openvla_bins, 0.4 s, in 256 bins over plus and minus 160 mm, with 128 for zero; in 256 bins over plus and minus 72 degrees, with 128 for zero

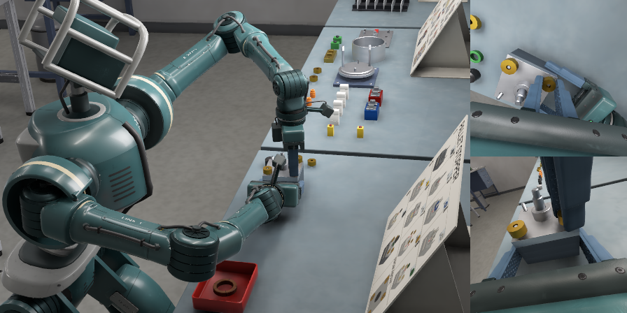R 109 67 1849, 24 -18 95, 97 5 -24, 84. L 135 27 1819, 7 89 46, 1 46 -89, 20. Base. Camera 943, -7 -89 -46

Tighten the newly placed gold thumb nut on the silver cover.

128 128 128 128 128 128 171 128 127 128 131 168 149 1 128 128 128
